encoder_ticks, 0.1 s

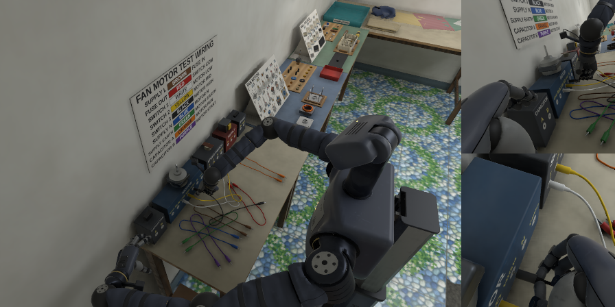R joints 80 23 -111 77 -119 70 -3, 634 -148 38, 46 33 -82, -11 -90 -43, 0, tips 16 39 104, 19 53 108, 6 45 62, -10 43 56, -22 42 51. L joints 64 32 -56 28 132 -85 -75, 636 244 154, -16 -58 -80, -44 76 -47, 96, tips 15 12 123, 21 -106 124, 4 -106 125, -13 -107 122, -28 -104 102. Torso joints 733. Camera 187 613 1166, 25 -66 -70, -93 -37 1
2961,2310,786,2928,693,2845,2010,0,16,39,104,19,53,108,6,45,62,-10,43,56,-22,42,51,2781,2407,1409,2368,3553,1078,1192,96,15,12,123,21,-106,124,4,-106,125,-13,-107,122,-28,-104,102,733

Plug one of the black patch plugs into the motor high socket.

2960,2301,791,2899,699,2838,1990,0,21,58,93,24,34,93,6,44,63,-10,42,56,-22,42,51,2788,2395,1407,2340,3551,1068,1182,96,15,12,123,21,-106,124,4,-106,125,-13,-107,122,-28,-104,102,733
